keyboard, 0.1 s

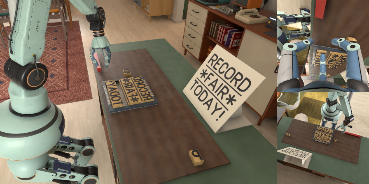R -188 544 993, 9 98 -18, 100 -10 -1, 56, tips 0 -37 147, 31 18 147, -31 18 147. Base. Camera 1435, 0 60 80, 100 0 0

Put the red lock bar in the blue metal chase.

> a10 f2 w24 i2 q3 j1 x6 thumb 0 1 0 index -1 0 0
